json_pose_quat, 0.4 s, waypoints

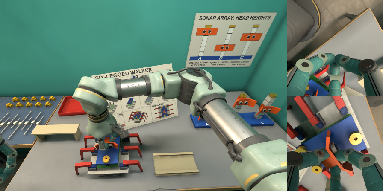R 432 43 143, 4 0 -100, -31 95 -1, 11, tips 0 -17 144, 7 4 144, -14 9 145. L 346 292 225, 0 0 -100, 34 94 0, 0, tips 0 8 146, 7 -4 147, -6 -4 147. Base. Head -13 38. Camera 107 -19 602, 77 -18 -62, -23 -97 0
{"right": {"position": [0.432, 0.043, 0.143], "rotation": [0.022, -0.160, 0.987, -0.002], "gripper": 0.011, "thumb": [0.000, -0.017, 0.144], "index": [0.007, 0.004, 0.144], "middle": [-0.014, 0.009, 0.145]}, "left": {"position": [0.346, 0.292, 0.225], "rotation": [0.000, -0.174, -0.985, 0.001], "gripper": 0.000, "thumb": [0.000, 0.008, 0.146], "index": [0.007, -0.004, 0.147], "middle": [-0.006, -0.004, 0.147]}, "base": [0.000, 0.000, 0.000], "head": [-0.231, 0.663]}

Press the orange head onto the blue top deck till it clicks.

{"right": {"position": [0.433, 0.043, 0.141], "rotation": [0.019, -0.161, 0.987, -0.003], "gripper": 0.013, "thumb": [0.000, -0.019, 0.145], "index": [0.009, 0.005, 0.144], "middle": [-0.016, 0.009, 0.146]}, "left": {"position": [0.347, 0.293, 0.224], "rotation": [0.001, -0.174, -0.985, 0.001], "gripper": 0.040, "thumb": [0.000, 0.031, 0.146], "index": [0.026, -0.015, 0.146], "middle": [-0.027, -0.017, 0.147]}, "head": [-0.233, 0.663]}
